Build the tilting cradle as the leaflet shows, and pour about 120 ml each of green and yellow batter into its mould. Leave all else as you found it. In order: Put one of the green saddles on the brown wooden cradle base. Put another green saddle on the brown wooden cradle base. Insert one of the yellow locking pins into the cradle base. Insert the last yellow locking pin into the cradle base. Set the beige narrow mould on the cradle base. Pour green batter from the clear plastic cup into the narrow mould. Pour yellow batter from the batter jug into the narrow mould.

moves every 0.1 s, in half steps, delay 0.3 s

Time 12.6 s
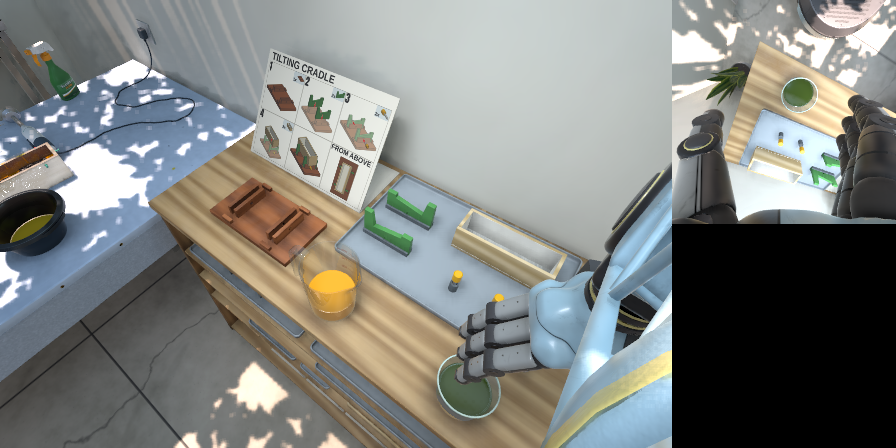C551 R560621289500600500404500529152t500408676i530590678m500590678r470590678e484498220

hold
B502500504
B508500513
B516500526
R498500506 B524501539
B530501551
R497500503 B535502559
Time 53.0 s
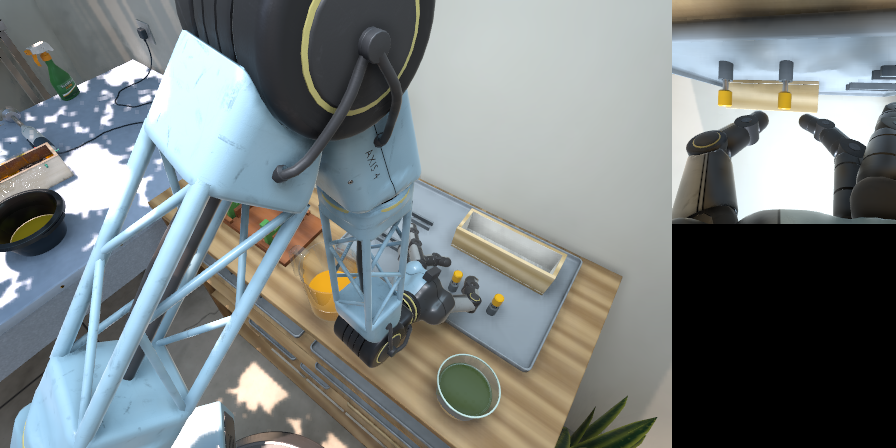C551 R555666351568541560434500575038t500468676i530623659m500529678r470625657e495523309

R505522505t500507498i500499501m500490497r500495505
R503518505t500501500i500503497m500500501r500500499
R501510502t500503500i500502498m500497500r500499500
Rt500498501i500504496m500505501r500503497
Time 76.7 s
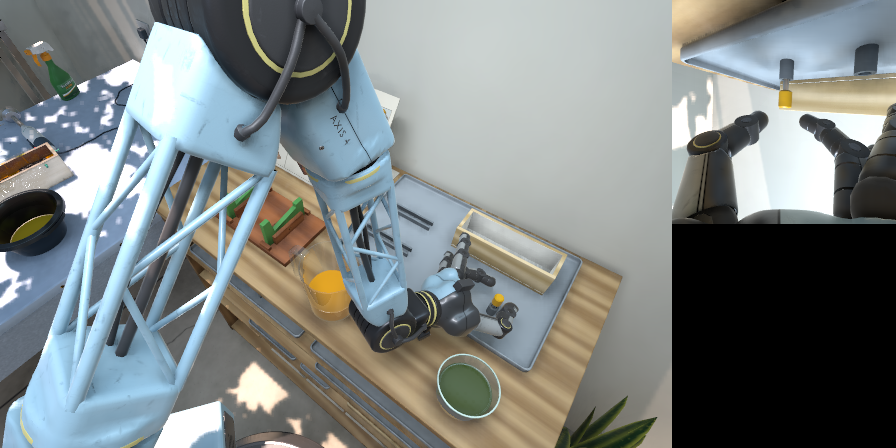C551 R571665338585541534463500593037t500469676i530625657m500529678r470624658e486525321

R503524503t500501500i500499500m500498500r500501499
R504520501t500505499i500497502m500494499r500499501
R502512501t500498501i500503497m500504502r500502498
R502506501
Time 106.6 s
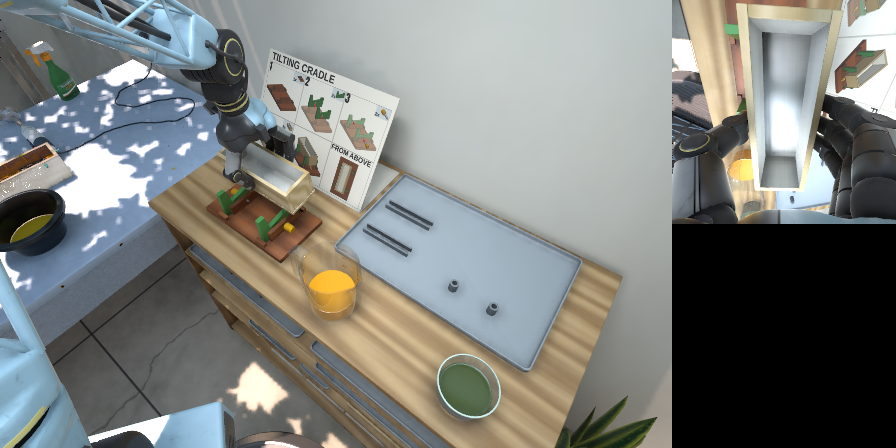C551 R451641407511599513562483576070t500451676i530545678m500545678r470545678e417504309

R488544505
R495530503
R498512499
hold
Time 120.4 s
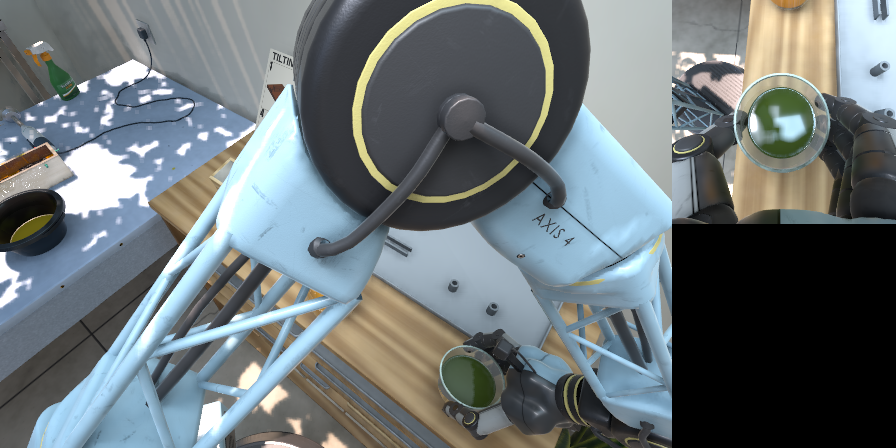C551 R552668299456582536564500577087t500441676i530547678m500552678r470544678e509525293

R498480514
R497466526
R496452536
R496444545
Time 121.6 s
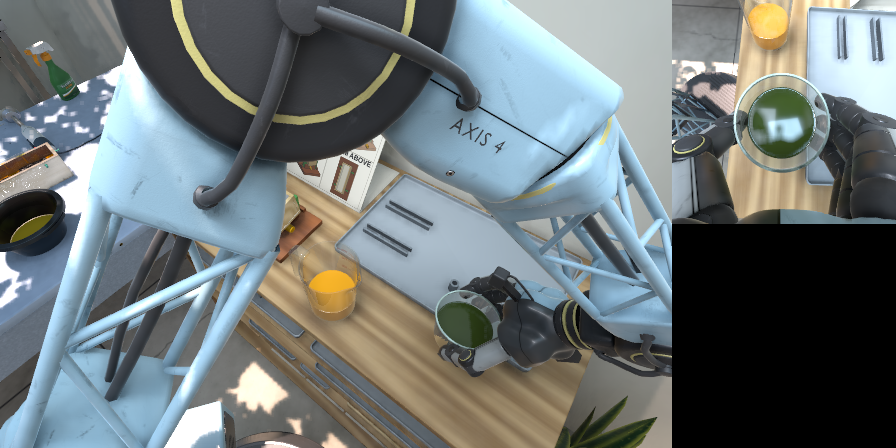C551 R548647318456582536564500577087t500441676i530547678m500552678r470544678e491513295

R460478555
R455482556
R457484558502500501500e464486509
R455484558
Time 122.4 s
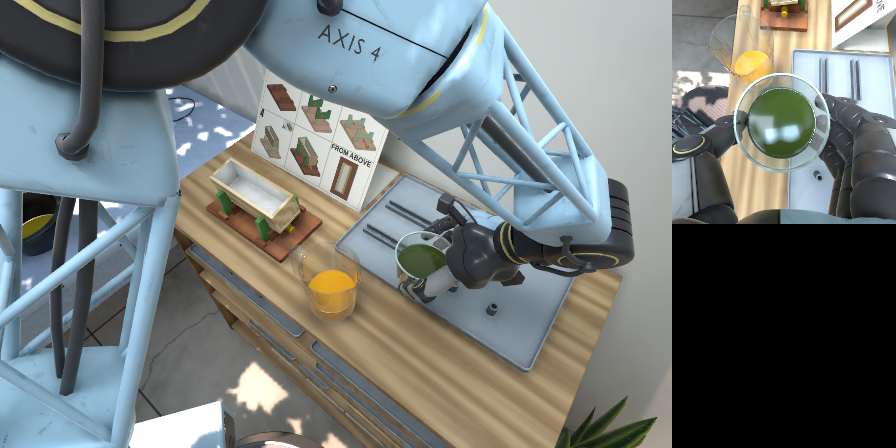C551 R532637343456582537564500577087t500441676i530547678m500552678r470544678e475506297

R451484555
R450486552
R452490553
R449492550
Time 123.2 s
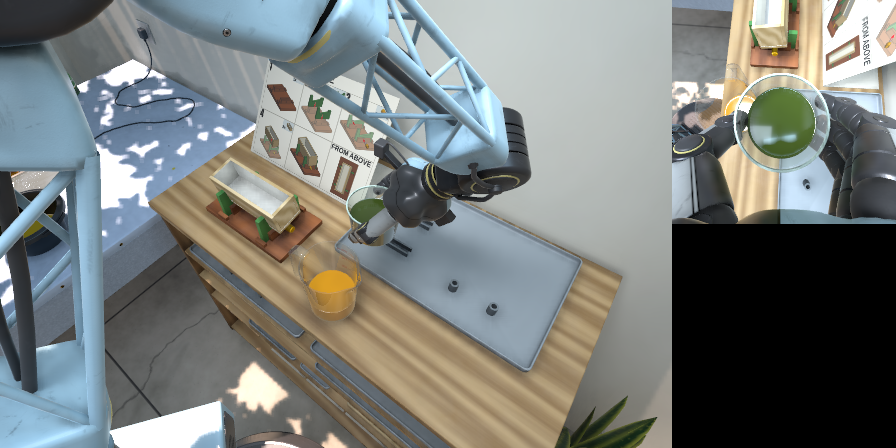C551 R511633366457583537564499577087t500441676i530547678m500552678r470544678e462502297

R436500536
R436500536
R436500536
R436500536
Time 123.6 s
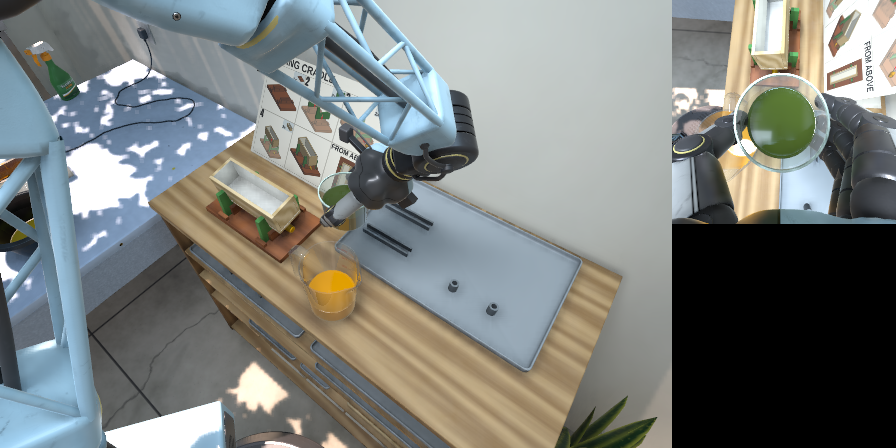C551 R498633375457583537564499577087t500441676i530547678m500552678r470544678e456500297

R436500534
R438502535
R438502535501500498500
R441502533499500496500
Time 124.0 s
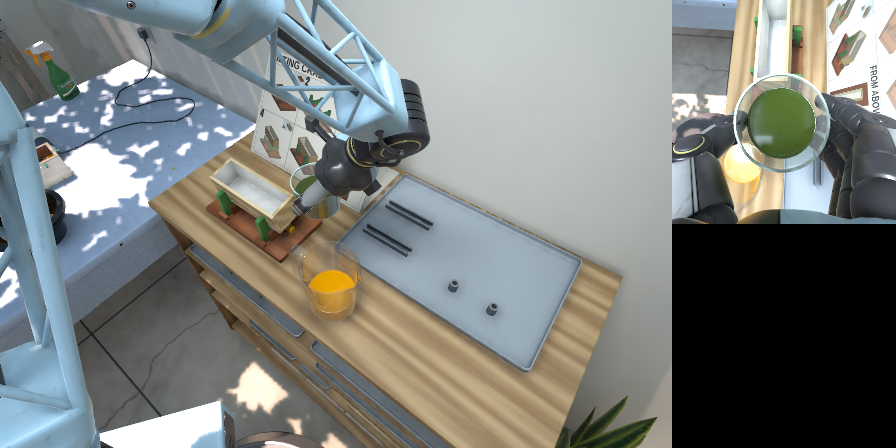C551 R484633383457583537564499577087t500441676i530547678m500552678r470544678e452499297

R443500532497500495500
R448500529493500494500
R453502526492500492500
R458504525491500487500
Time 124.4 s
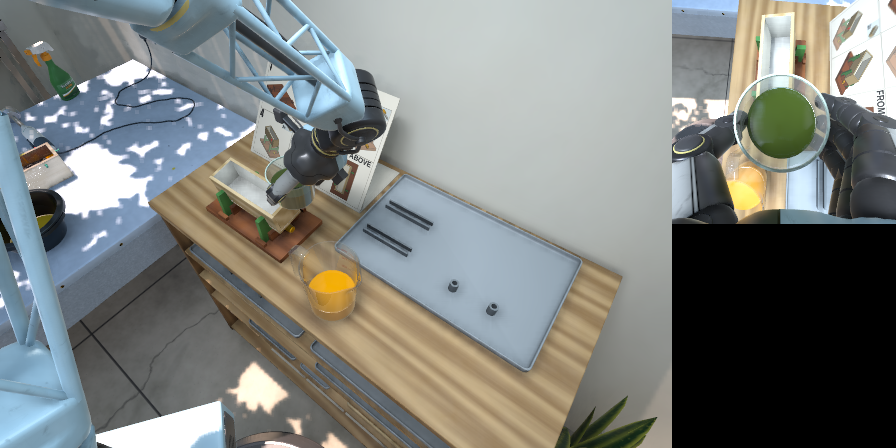C551 R471634391459584536564498577087t500441676i530547678m500552678r470544678e447499298

R460504524491500487500
R462502525489500487500
R466504524488500484500e460506518
R467506520488500484500
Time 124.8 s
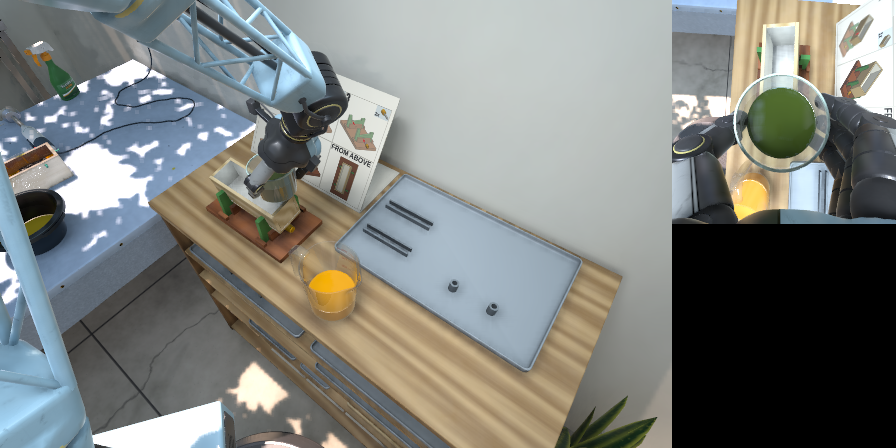C551 R461635397465589530564499577087t500441676i530547678m500552678r470544678e441499300

R468504518489500487500
R478502512493500490500
R487500509496500493500
hold
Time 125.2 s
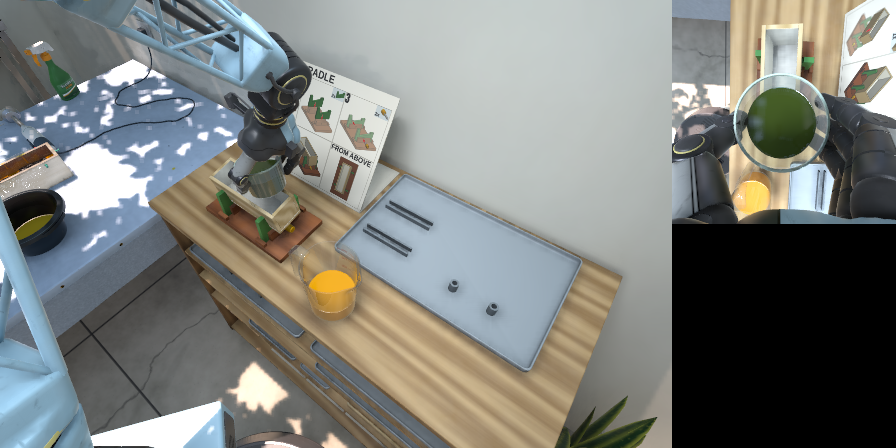C551 R454637402475594522564499577087t500441676i530547678m500552678r470544678e433500303

hold
hold
hold
R498498499495500495500
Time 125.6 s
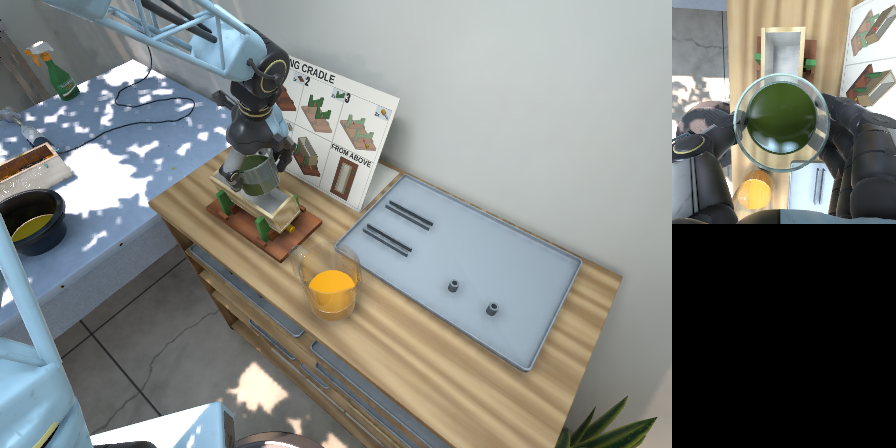C551 R452637403479596519564498577087t500441676i530547678m500552678r470544678e431501304

R500498500492500492500
R498498501491498489500
R500498500489500487500
R498496501489500487500
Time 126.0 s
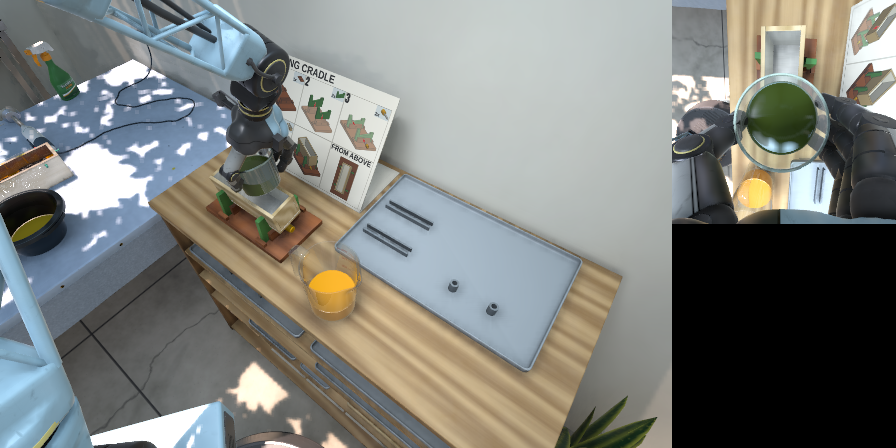C551 R452637403481597517564498577087t500441676i530547678m500552678r470544678e430501305

R496496501487500486500
R499498502489500487500
R498498501491500487500
R498498501493500490500
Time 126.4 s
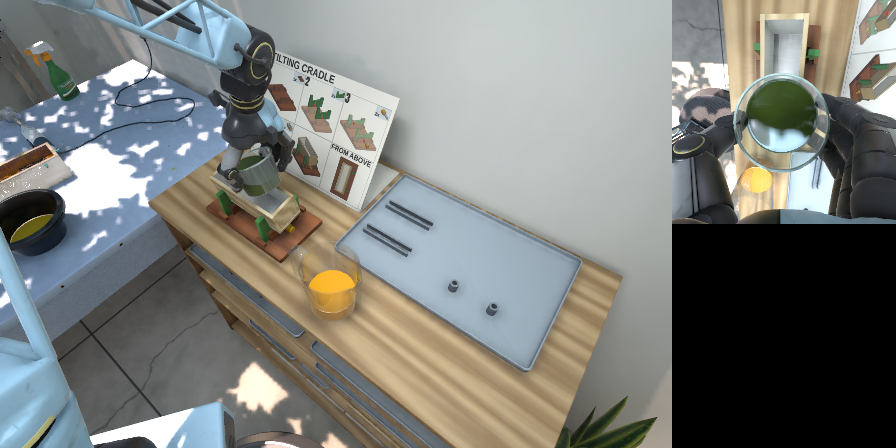C551 R452637403490599510563499578087t500441676i530547678m500552678r470544678e425502308

R499496502494500492500
R500500500494500492500
R500500500494500492500
R498498501495498495500
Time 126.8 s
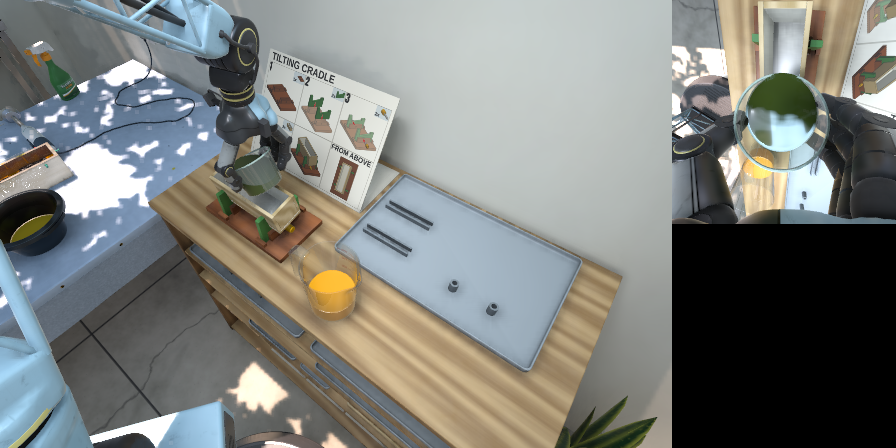C551 R451637403498600503563499577087t500441676i530547678m500552678r470544678e421504310

R498498501495500495500
R500498500495500495500
R498498499495500495500
R498500501495500495500
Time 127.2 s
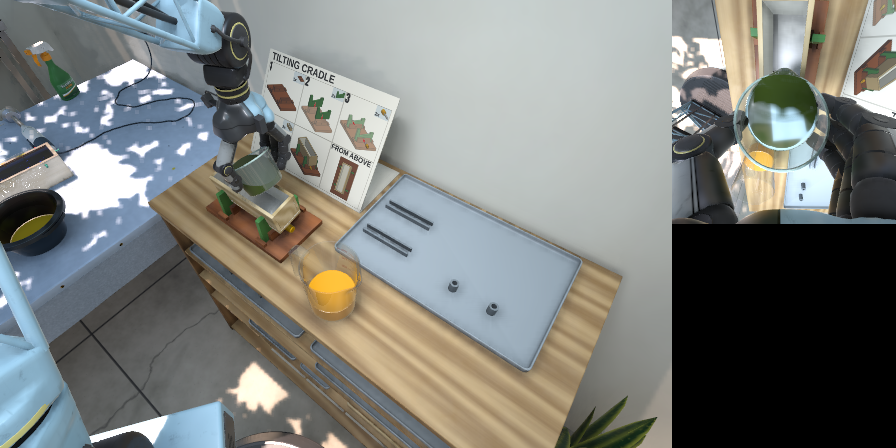C551 R451637403503600499563499578087t500441676i530547678m500552678r470544678e418505312

R498500499495500495500
R499498502495500495500
R499498502495500495500
R498498501495500495500
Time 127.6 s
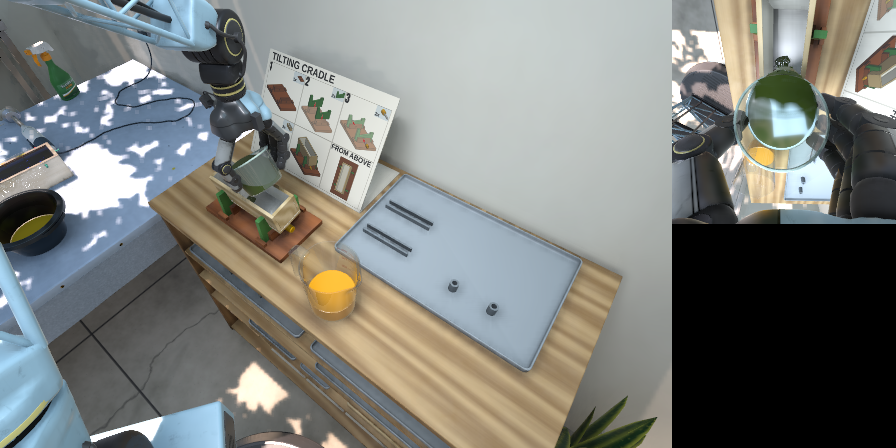C551 R451637403507600496563499578087t500441676i530547678m500552678r470544678e416506313

R498500499495500495500
R498500499497500495500
R499500502497500495500
R499498502495500495500
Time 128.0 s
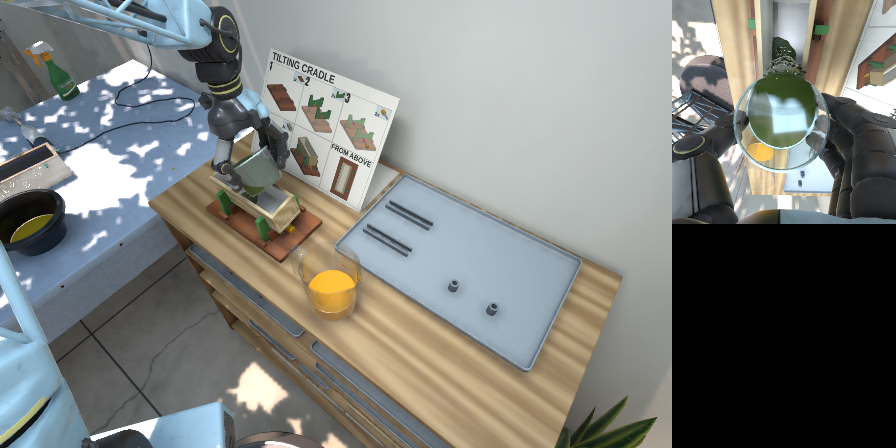C551 R451637404511599492563499578087t500441676i530547678m500552678r470544678e414508315

R498498501495500495500
hold
R500498500499500498500
R502498501499500498500
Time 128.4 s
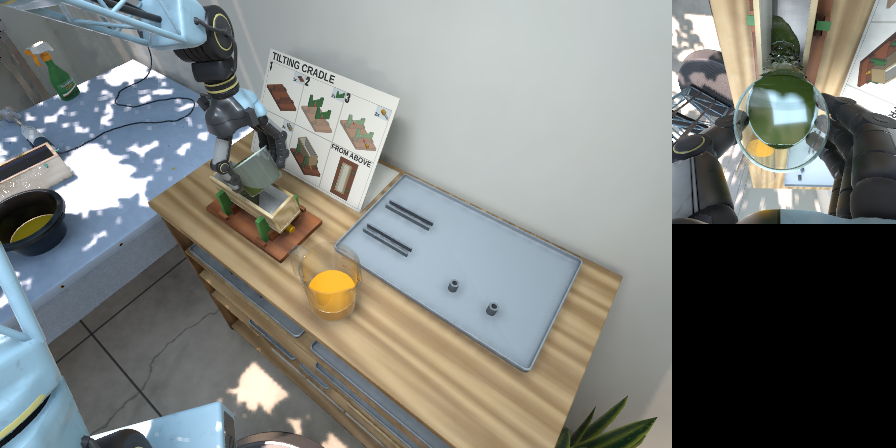C551 R451637404515598489563499578087t500441676i530547678m500552678r470544678e412509317

R500500500
hold
hold
hold
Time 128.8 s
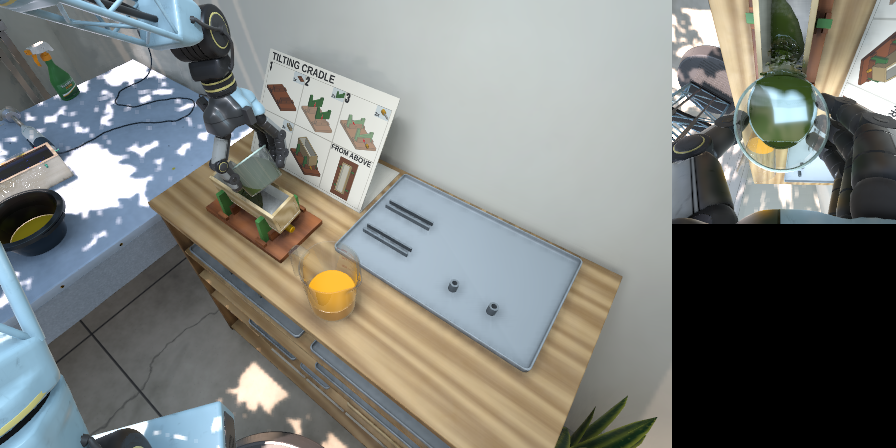C551 R451637404516598488563499578087t500441676i530547678m500552678r470544678e411509317

hold
hold
hold
hold
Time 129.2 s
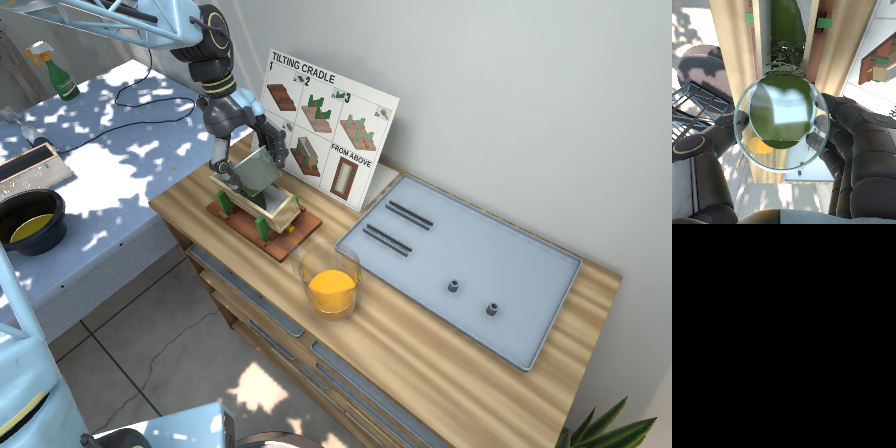C551 R451637404517598488563499578087t500441676i530547678m500552678r470544678e411509317

hold
hold
hold
hold
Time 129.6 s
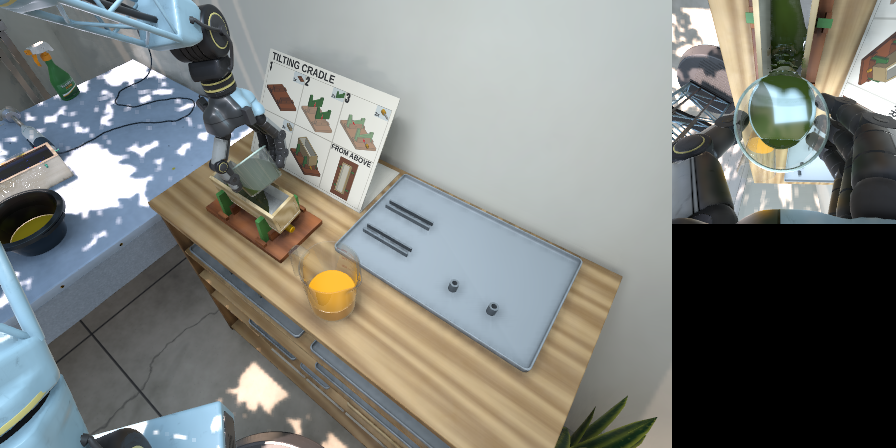C551 R451637404517598488563499578087t500441676i530547678m500552678r470544678e411509317

hold
hold
hold
hold
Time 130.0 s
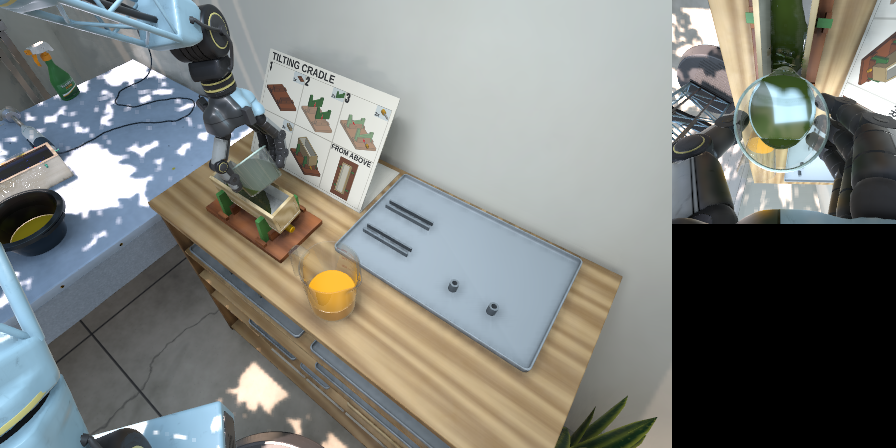C551 R451637404517598488563499578087t500441676i530547678m500552678r470544678e411509317

hold
hold
hold
hold
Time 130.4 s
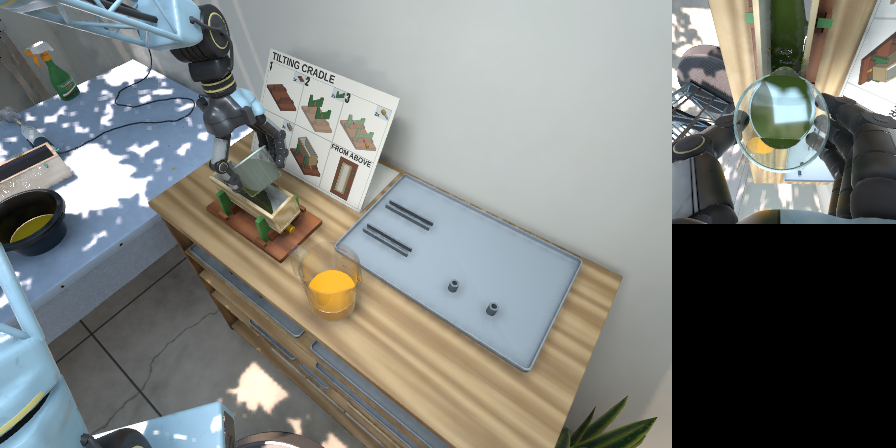C551 R451637404517598488563499578087t500441676i530547678m500552678r470544678e411509317

hold
hold
hold
hold
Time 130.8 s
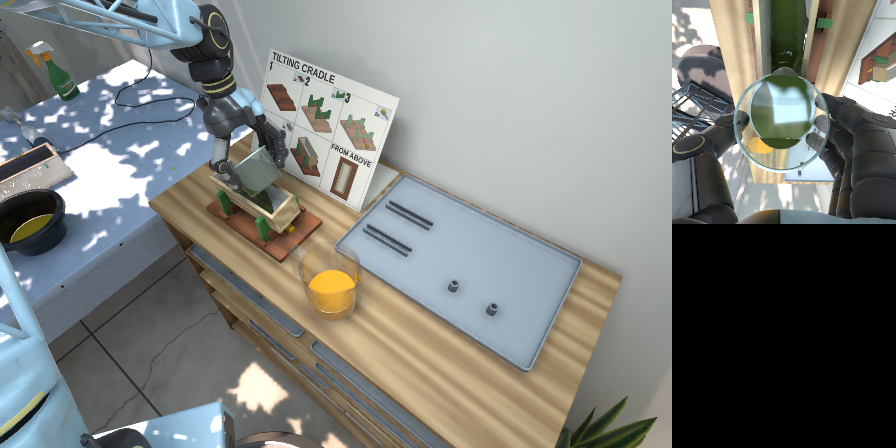C551 R451637404517598488563499578087t500441676i530547678m500552678r470544678e411509317

hold
hold
hold
hold
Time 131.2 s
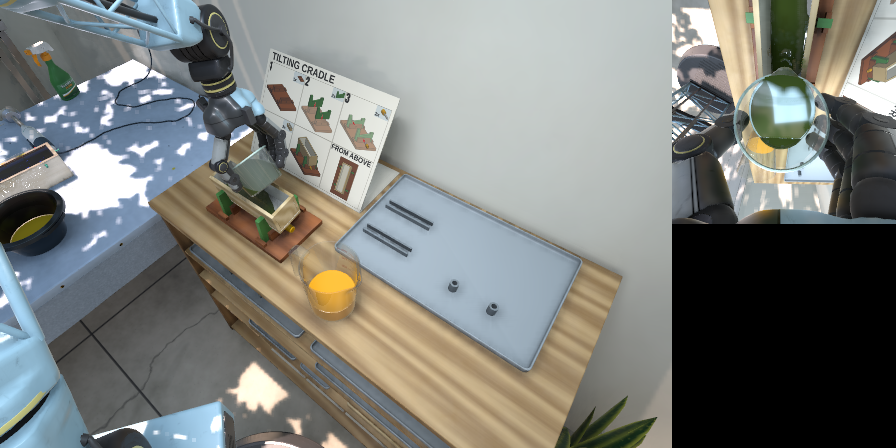C551 R451637404517598488563499578087t500441676i530547678m500552678r470544678e411509317

hold
hold
hold
hold
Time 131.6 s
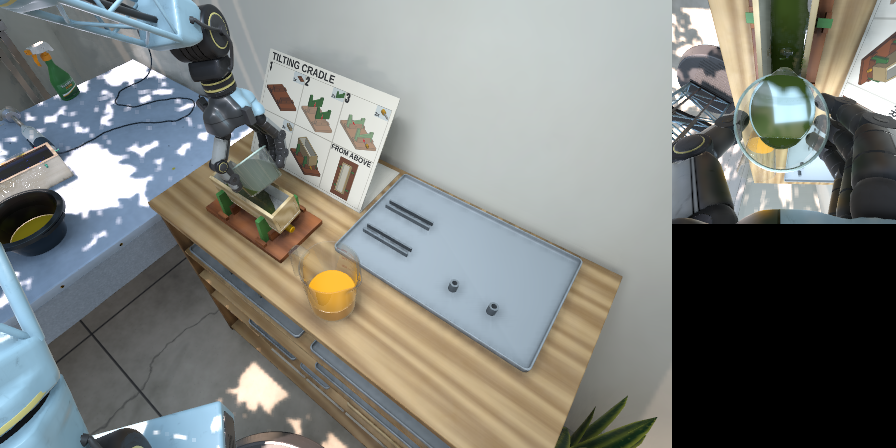C551 R451637404517598488563499578087t500441676i530547678m500552678r470544678e411509317

hold
hold
hold
hold
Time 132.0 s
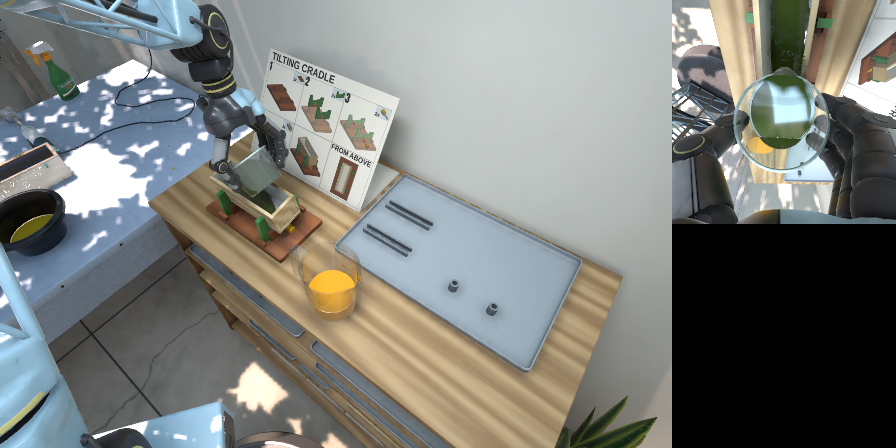C551 R451637404517598488563499578087t500441676i530547678m500552678r470544678e411509317

hold
hold
hold
hold
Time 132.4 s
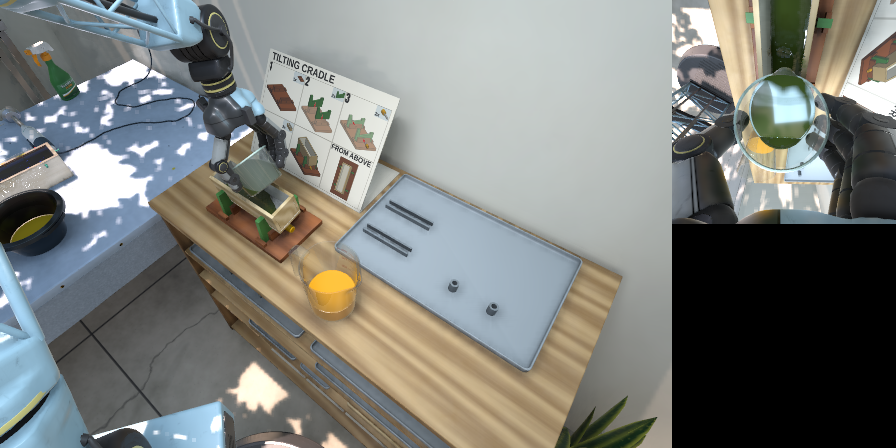C551 R451637404517598488563499578087t500441676i530547678m500552678r470544678e411509317

hold
hold
hold
hold
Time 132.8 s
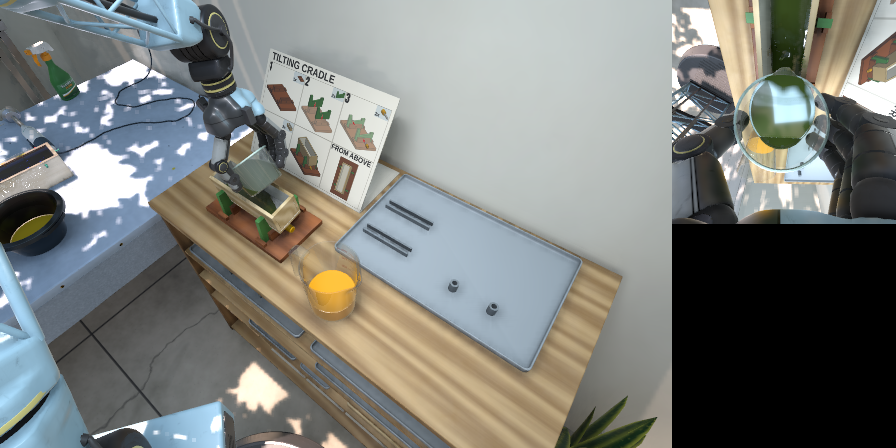C551 R451637404517598488563499578087t500441676i530547678m500552678r470544678e411509317

hold
hold
hold
hold
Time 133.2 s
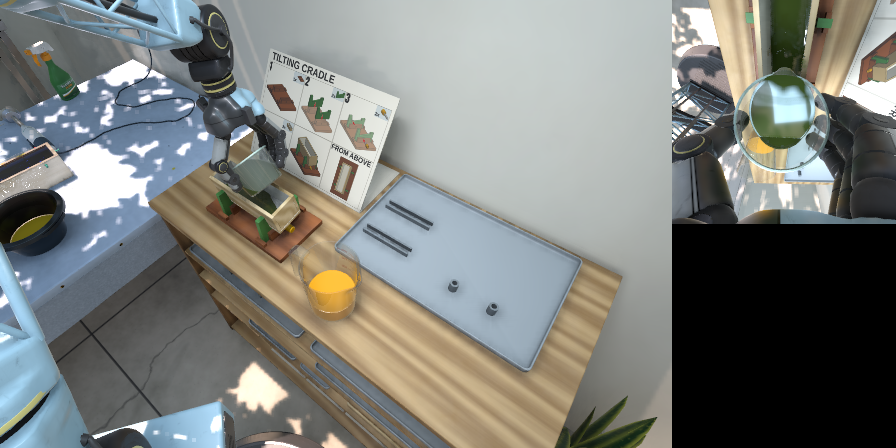C551 R451637404517598488563499578087t500441676i530547678m500552678r470544678e411509317

hold
hold
hold
hold
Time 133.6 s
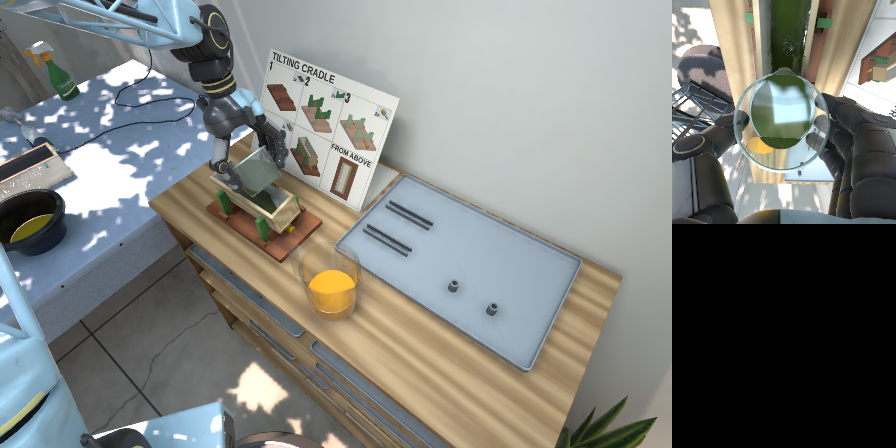C551 R451637404517598488563499578087t500441676i530547678m500552678r470544678e411509317

hold
hold
hold
hold
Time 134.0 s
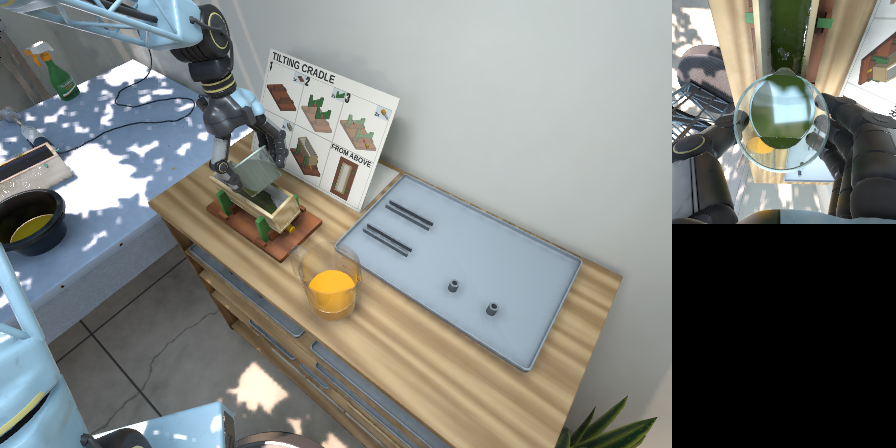C551 R451637404517598488563499578087t500441676i530547678m500552678r470544678e411509317

hold
hold
hold
hold
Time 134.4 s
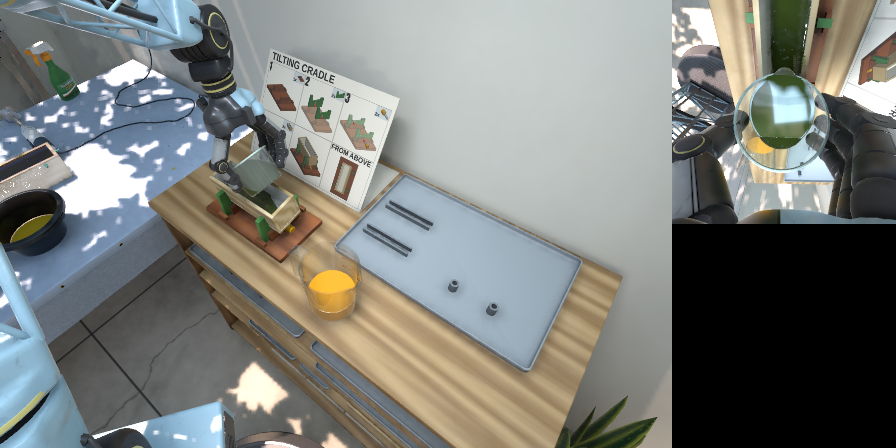C551 R451637404517598488563499578087t500441676i530547678m500552678r470544678e411509317

hold
hold
hold
hold
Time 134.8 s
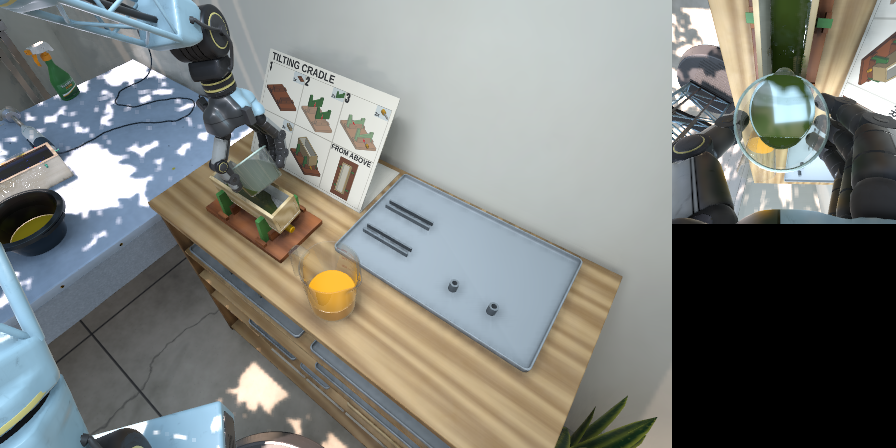C551 R451637404517598488563499578087t500441676i530547678m500552678r470544678e411509317

hold
hold
hold
hold
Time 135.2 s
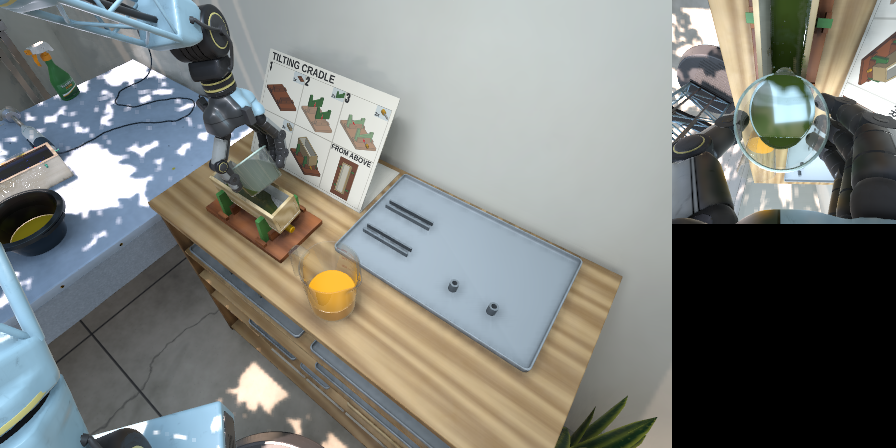C551 R451637404517598488563499578087t500441676i530547678m500552678r470544678e411509317

hold
hold
hold
hold
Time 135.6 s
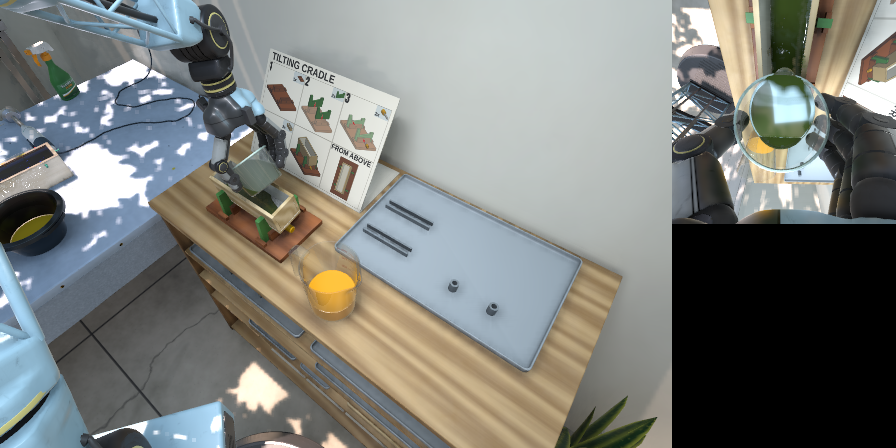C551 R451637404517598488563499578087t500441676i530547678m500552678r470544678e411509317

hold
hold
hold
hold
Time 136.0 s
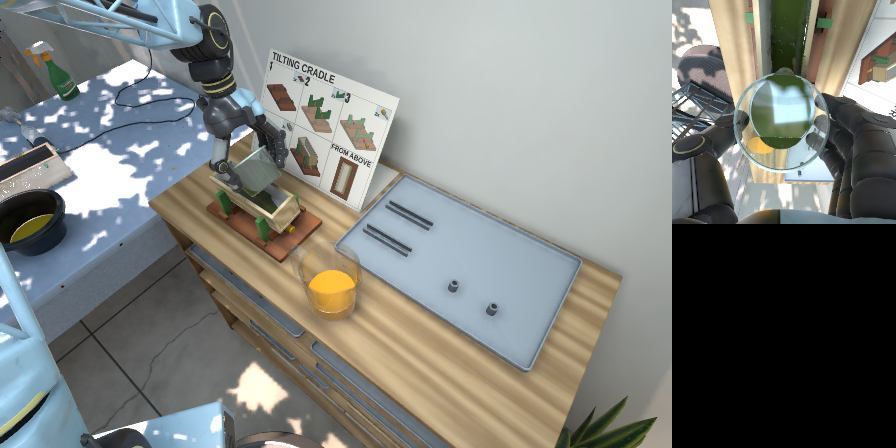C551 R451637404517598488563499578087t500441676i530547678m500552678r470544678e411509317

hold
hold
hold
hold
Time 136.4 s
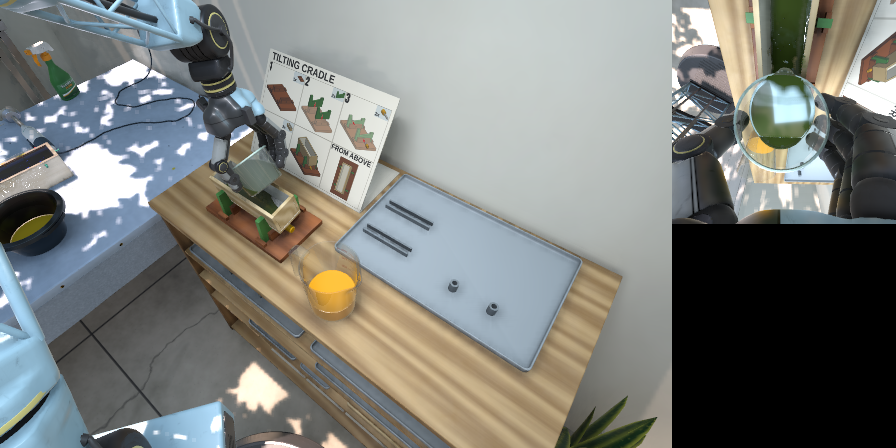C551 R451637404517598488563499578087t500441676i530547678m500552678r470544678e411509317

hold
hold
hold
hold
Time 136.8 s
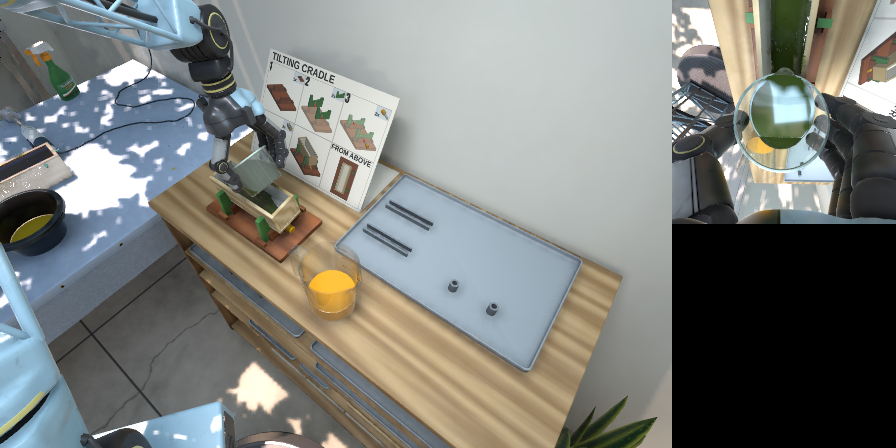C551 R451637404517598488563499578087t500441676i530547678m500552678r470544678e411509317

hold
hold
hold
hold
